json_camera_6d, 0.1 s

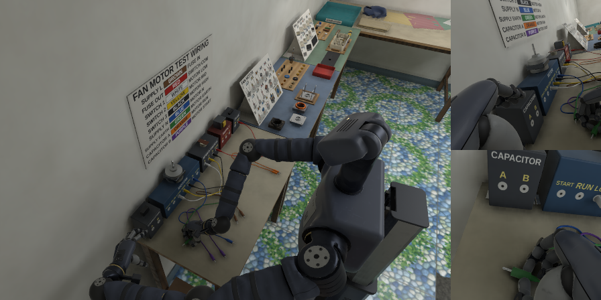R -160 396 1261, -33 84 43, -66 -53 53, 1, tips 18 34 106, 19 56 108, 7 44 66, -10 42 58, -22 41 53. L -295 359 1072, 35 23 91, 13 95 -29, 96, tips 15 12 123, 21 -106 124, 4 -106 125, -13 -107 122, -28 -104 102. Camera 1166, 1 -71 -70
{"right": {"position": [-0.160, 0.396, 1.261], "rotation": [-0.676, 0.112, -0.728, -0.659, -0.533, 0.531], "gripper": 0.001, "thumb": [0.018, 0.034, 0.106], "index": [0.019, 0.056, 0.108], "middle": [0.007, 0.044, 0.066], "ring": [-0.010, 0.042, 0.058], "little": [-0.022, 0.041, 0.053]}, "left": {"position": [-0.295, 0.359, 1.072], "rotation": [0.929, -0.217, -0.301, 0.127, 0.948, -0.292], "gripper": 0.096, "thumb": [0.015, 0.012, 0.123], "index": [0.021, -0.106, 0.124], "middle": [0.004, -0.106, 0.125], "ring": [-0.013, -0.107, 0.122], "little": [-0.028, -0.104, 0.102]}}

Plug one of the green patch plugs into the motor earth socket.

{"right": {"position": [-0.160, 0.397, 1.262], "rotation": [-0.677, 0.112, -0.728, -0.660, -0.532, 0.531], "gripper": 0.000, "thumb": [0.018, 0.038, 0.104], "index": [0.020, 0.051, 0.106], "middle": [0.007, 0.045, 0.064], "ring": [-0.010, 0.043, 0.056], "little": [-0.021, 0.041, 0.053]}, "left": {"position": [-0.295, 0.359, 1.073], "rotation": [0.928, -0.217, -0.302, 0.126, 0.948, -0.293], "gripper": 0.096, "thumb": [0.015, 0.012, 0.123], "index": [0.021, -0.106, 0.124], "middle": [0.004, -0.106, 0.125], "ring": [-0.013, -0.107, 0.122], "little": [-0.028, -0.104, 0.102]}}
